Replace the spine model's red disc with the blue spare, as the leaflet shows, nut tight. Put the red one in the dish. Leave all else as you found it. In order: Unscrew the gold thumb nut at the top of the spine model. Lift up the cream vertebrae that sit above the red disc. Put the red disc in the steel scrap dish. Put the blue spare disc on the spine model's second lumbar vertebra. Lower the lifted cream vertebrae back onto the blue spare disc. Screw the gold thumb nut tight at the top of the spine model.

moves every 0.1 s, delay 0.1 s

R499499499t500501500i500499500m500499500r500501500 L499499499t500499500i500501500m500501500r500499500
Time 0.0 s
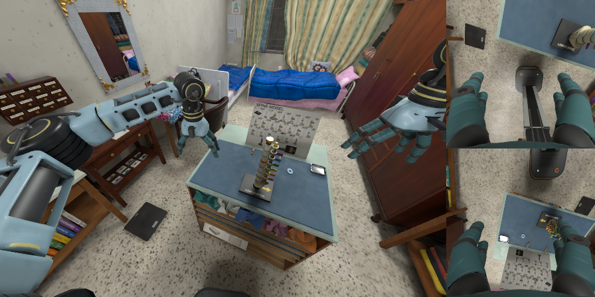C543 R595564319500600500401500510112t519434631i519566631m481566631r481434631e606507243 L475591348500600500599500490112t519566631i519434631m481434631r481566631e414548303

R499498500503500501500t500512500i500488500m500488500r500512500 L500491496500507500500t500488500i500512500m500512500r500488500
R498495503509500502500 L502477492500517500500
R498492506515500504500t500511500i500489500m500489500r500511500 L504460488500530500500t500489500i500511500m500511500r500489500
R497489509520500506500t500510499i500490499m500490499r500510499 L506447484500540500500t500489500i500511500m500511500r500489500e505471497
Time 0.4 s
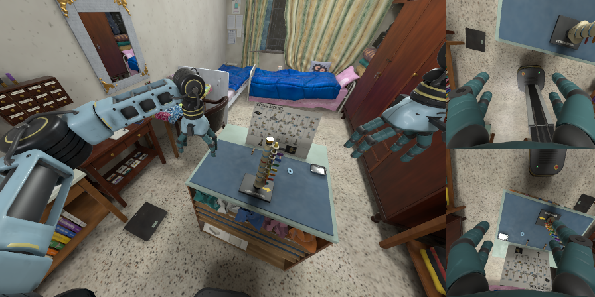C543 R595563320499600505401498510095t519445631i519556632m481556632r481444632e607507241 L476587347500600500598500479096t519555631i519444631m481444631r481556631e414547303

R497488510522500507500t500511500i500490500m500490500r500510500 L507440482500547500500t500489500i500511500m500511500r500489500e508460495
R497488512524500507500t500511500i500489500m500489500r500511500 L508437482500551500500t500489500i500511500m500511500r500489500e509452491
R497488512524500507500t500505500i500489500m500489500r500511500 L510439483500554500500t500489500i500511500m500511500r500489500e513451489
R497488513525500508500t500505500i500496500m500496500r500504500 L511442484500557500500t500489500i500511500m500511500r500489500e516454488
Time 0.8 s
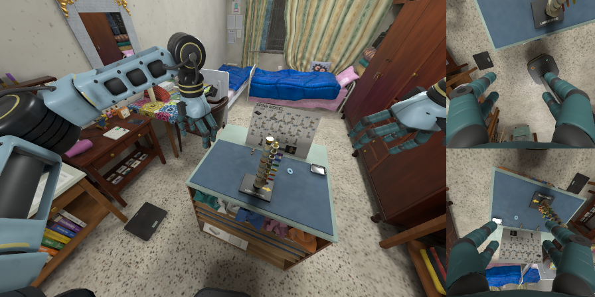C543 R594560325491595530401488508072t519457631i519545631m481545631r481455631e612512234 L478568342500600500573500432072t519543631i519455631m481455631r481545631e416535302

R497488513525500508500t500505500i500496500m500496500r500504500 L513448484500560500500t500489500i500511500m500511500r500489500e518459488
R497489513525500508500t500505500i500493500m500493500r500507500 L514453484500562500500t500495500i500509500m500509500r500491500e520462487
R496489512525500507500t500519497i500470494m500470494r500530494 L517460483500563500500t500496500i500505500m500505500r500495500e521470489
R496489512525500507500t500509499i500487499m500487499r500513499 L518468483500563500500i500502499m500502499r500498499e521476491
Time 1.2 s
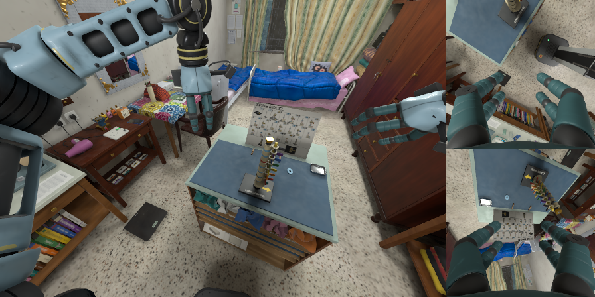C543 R593556330483582555403477504060t519462631i519538631m481538631r481462631e618522227 L483550337500600500513500401050t519533631i519466632m481466632r481534632e421521298

R496488513524500507500t500497500i500504500m500504500r500496500 L519476483500562500500t500491498i500511498m500511498r500489498e520483494
R495488513524500507500 L519483484500559500500t500499500i500502500m500502500r500498500e518490498
R494489514524500507500 L517488486500550500500t500501500e516496501
R493489514525499507500 L514492489500540500500e513499503
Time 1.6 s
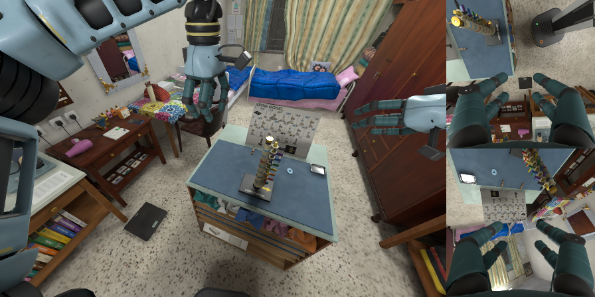C543 R593552335477562575405469497055t519464631i519534631m481534631r481466631e623536223 L490542332500600500446500416040t519528631i519472631m481472631r481528631e427514295

R494489514525499507500 L509495492500526500500
R496489513525500507500
R497489512524501507500 L500499497500505500500i500499500m500499500r500501500
R497490512523501507500
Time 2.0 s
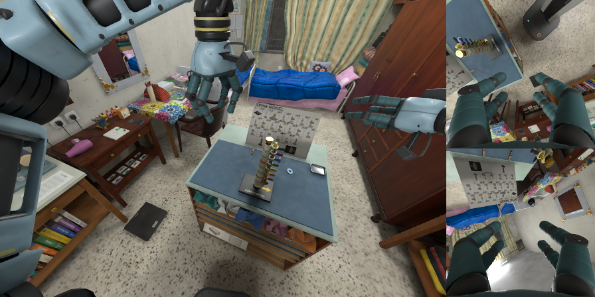C543 R591548341472536589408464486059t519462631i519537631m481537631r481463631e623539218 L493541330500600500424500435045t519531631i519470631m481470631r481530631e430514296

R498492511520500506500
R498494508516500505500e502507503
R498495505511500503500e502507504
R498497501506500502500
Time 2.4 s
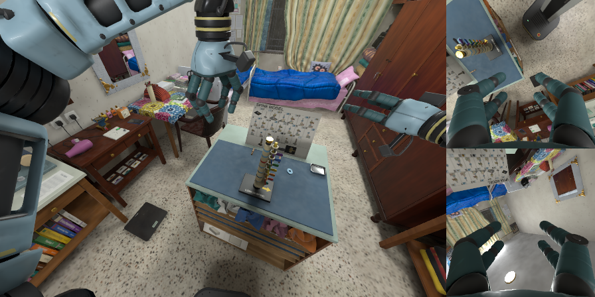C543 R590545345471514595410461478059t519462631i519537631m481537631r481462631e623539218 L493541330500600500423500436045t519531631i519469631m481469631r481531631e430514296

R498498499
hold
hold
hold
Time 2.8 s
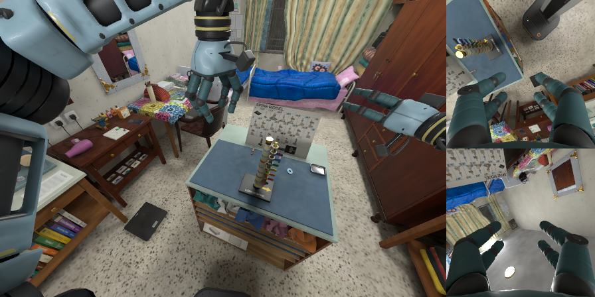C543 R590544345471510595411461477059t519462631i519537631m481537631r481462631e624539218 L493541330500600500424500436045t519531631i519469631m481469631r481531631e430514296

hold
hold
R497499498 L498499498
R497498497 L497499497
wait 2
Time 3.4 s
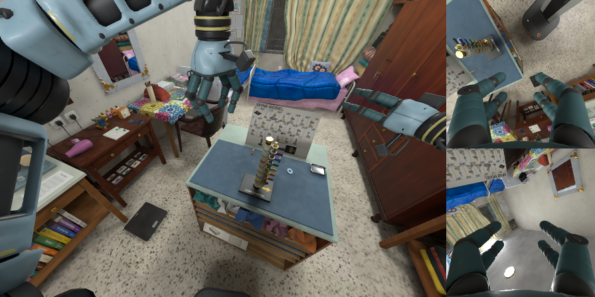C543 R590544345471511595411461477059t519462631i519537631m481537631r481462631e623539218 L493541330500600500424500436045t519531631i519469631m481469631r481531631e430514296

hold
hold
B501499500
B505495501
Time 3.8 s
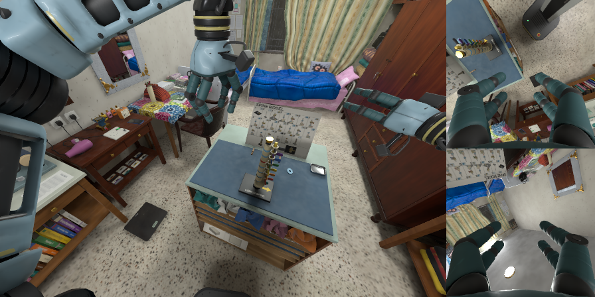C543 R590544345471511595411461477059t519462631i519537631m481537631r481462631e623539218 L493541330500600500424500436045t519531631i519469631m481469631r481531631e430514296

B514486503
B523476506
B532467508
B539461509
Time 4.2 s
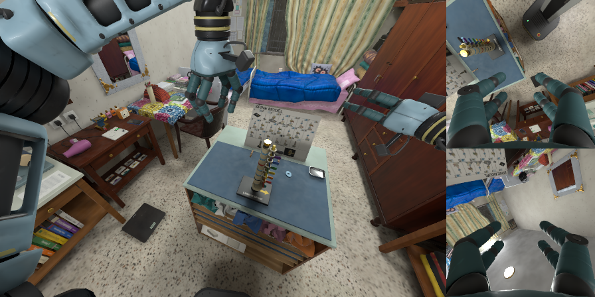C542 R590543346471510595411462477059t519462631i519537631m481537631r481462631e624540218 L493541330500600501424501436045t519531631i519469631m481469631r481531631e431514297

B544456510
B547453511
B548452511
B546454511
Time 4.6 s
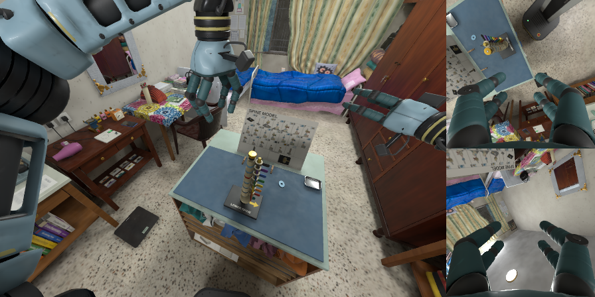C543 R590544345471511595411461477059t519462631i519537631m481537631r481462631e620540215 L493541330500600500424500435045t519531631i519469631m481469631r481531631e427514294

B542458510
B537463508
B529470506
R495498497 B520479505
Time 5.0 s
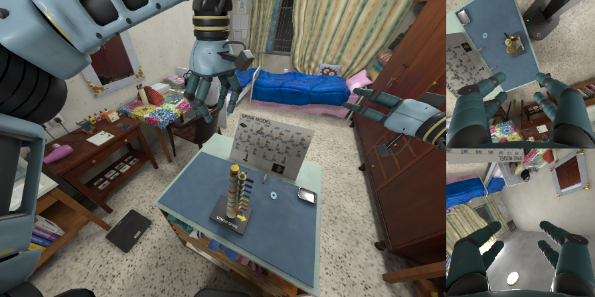C543 R590544345471511595411461477059t519462631i519537631m481537631r481462631e620539215 L492541329499600500424500436045t519531631i519469631m481469631r481531631e427514294

B511489503
hold
hold
hold
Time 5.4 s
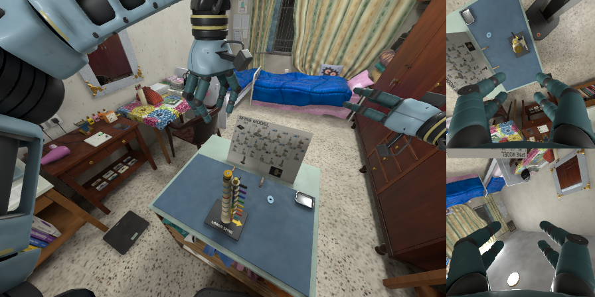C543 R589544344471511595411461477059t519462631i519537631m481537631r481462631e622539217 L492541329500600500424500435045t519531631i519469631m481469631r481531631e428513295

hold
hold
hold
hold
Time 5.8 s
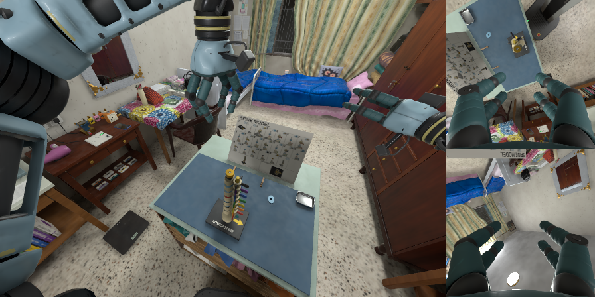C543 R590544345471511595411461477059t519462631i519537631m481537631r481462631e623540218 L493541330500600500424500435045t519531631i519469631m481469631r481531631e430514296

hold
L496499497
hold
hold
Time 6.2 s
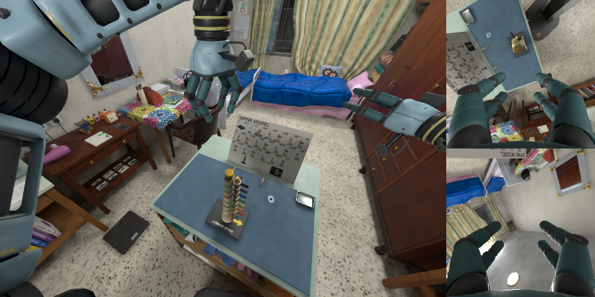C543 R590544345471511595411461477059t519462631i519537631m481537631r481462631e624539218 L493541330500600500424500436045t519531631i519469631m481469631r481531631e430514296

hold
hold
R498501498 L498501498
R498505498e500508501 L497506498e501507500
